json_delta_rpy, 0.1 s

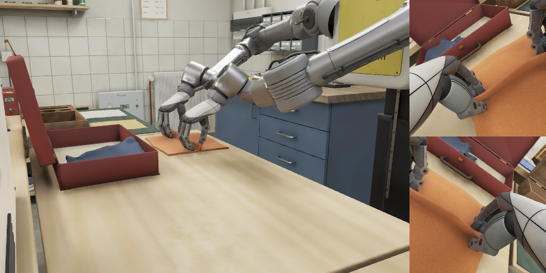R 489 -481 18, -1 10 -99, 99 15 1, 19, tips 15 31 135, 25 65 136, 7 68 135, -11 66 132. L 477 -312 18, 1 -10 -99, -100 0 0, 16, tips 16 -32 134, 25 -62 136, 7 -67 135, -11 -65 131. Base. Camera 867 747 311, -36 -90 -23, -93 37 -1

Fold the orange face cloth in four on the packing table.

{"right": {"grip": 0.09, "thumb": {"thumb_x": 0.2, "thumb_y": 1.6, "thumb_z": 0.2}, "index": {"index_x": 0.0, "index_y": -1.8, "index_z": 0.1}, "middle": {"middle_x": 0.0, "middle_y": -1.8, "middle_z": 0.3}, "ring": {"ring_x": 0.0, "ring_y": -2.0, "ring_z": 0.0}}, "left": {"grip": 0.06, "thumb": {"thumb_x": 0.2, "thumb_y": -1.1, "thumb_z": 0.0}, "index": {"index_x": 0.1, "index_y": 1.2, "index_z": 0.3}, "middle": {"middle_x": 0.1, "middle_y": 1.1, "middle_z": -0.1}, "ring": {"ring_x": 0.0, "ring_y": 1.6, "ring_z": 0.0}}}
